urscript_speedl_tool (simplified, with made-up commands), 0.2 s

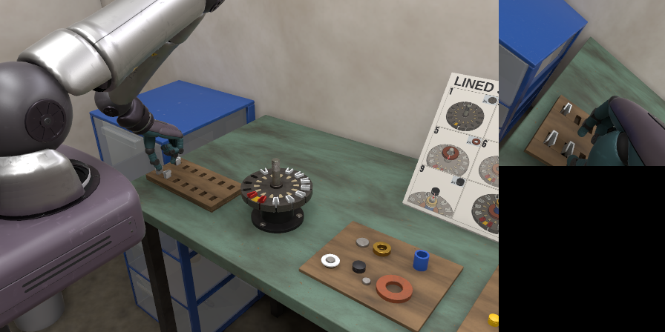R -238 534 1003, 0 100 0, 68 1 74, 16, tips 15 25 124, 15 69 126, 7 44 74, -10 40 66, -21 39 59. Base. Camera 592, -3 48 87, 100 6 0

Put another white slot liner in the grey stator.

speedl(in_tool([0.004, 0.005, 0.059, -0.04, 0.00, -0.04]), a=5)
rq_move(213)
set_thumb([0.000, 0.000, 0.000])
set_index([0.000, 0.000, 0.000])
set_middle([0.000, 0.000, 0.000])
set_ring([0.000, 0.000, 0.000])
set_little([0.000, 0.000, 0.000])
set_base([0.000, 0.000, 0.00])
